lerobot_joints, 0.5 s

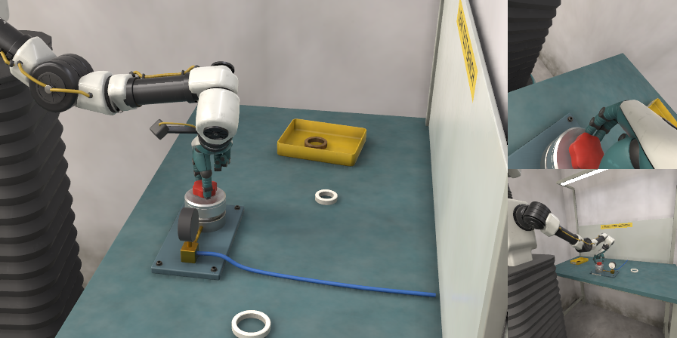R joints 50 14 49 45 -111 -102, 536 -268 951, 0 0 -100, -23 97 0, 43, tips 15 18 124, 24 76 125, 6 76 125, -10 40 65, -21 40 58. Torso joints 452. Base. Camera 698 -1535 1679, -5 88 -48, 100 5 0
{"j1.pos": 50.1, "j2.pos": 13.8, "j3.pos": 49.1, "j4.pos": 45.4, "j5.pos": -111.2, "j6.pos": -102.4, "grip.pos": 45, "thumb_x.pos": 14.8, "thumb_y.pos": 18.4, "thumb_z.pos": 124.2, "index_x.pos": 23.7, "index_y.pos": 76.5, "index_z.pos": 125.4, "middle_x.pos": 6.2, "middle_y.pos": 76.3, "middle_z.pos": 125.0, "ring_x.pos": -9.7, "ring_y.pos": 40.0, "ring_z.pos": 64.8, "little_x.pos": -21.2, "little_y.pos": 39.6, "little_z.pos": 58.1, "t1.pos": 452.3, "forward.pos": 0.0, "left.pos": 0.0, "turn_left.pos": 0.0}

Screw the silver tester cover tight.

{"j1.pos": 36.6, "j2.pos": 17.9, "j3.pos": 72.3, "j4.pos": 52.2, "j5.pos": -100.4, "j6.pos": -71.0, "grip.pos": 27, "thumb_x.pos": 18.9, "thumb_y.pos": 56.6, "thumb_z.pos": 110.9, "index_x.pos": 22.1, "index_y.pos": 54.5, "index_z.pos": 120.1, "middle_x.pos": 5.6, "middle_y.pos": 55.1, "middle_z.pos": 118.6, "ring_x.pos": -9.7, "ring_y.pos": 39.9, "ring_z.pos": 59.1, "little_x.pos": -20.7, "little_y.pos": 39.6, "little_z.pos": 54.1, "t1.pos": 452.3, "forward.pos": 0.0, "left.pos": 0.0, "turn_left.pos": 0.0}
